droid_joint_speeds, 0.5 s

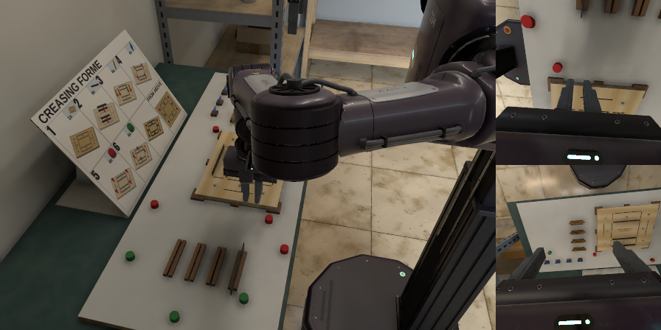R joints -20 140 43 122 -70 44 158, 393 -208 338, 0 0 -100, 0 100 0, 110. L joints 99 37 -115 111 -69 -1 72, 423 144 79, 0 0 -100, 100 0 0, 15. Torso joints 777. Base. Camera 295 738 733, 16 -72 -68, -98 -22 0

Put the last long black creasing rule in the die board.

[-0.01, 0.00, 0.00, 0.01, 0.01, -0.02, 0.01, 0.00, 0.08, 0.54, -0.16, 0.07, 0.03, -0.04, -0.49, 0.87, 0.007, 0.000, 0.000, 0.000]
